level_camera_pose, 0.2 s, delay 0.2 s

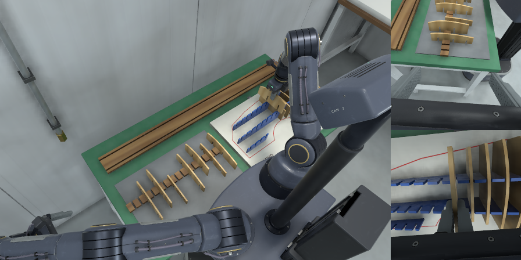R 423 1057 914, -1 100 0, 79 1 61, 5. L -322 980 270, 61 64 46, 61 0 -79, 110. Base. Camera 1191, 5 83 56, 100 -5 0
R606764478499600500579501561005 L420745317561564546561500421110 B500500500

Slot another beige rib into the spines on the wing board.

R606767479499600500579501561000
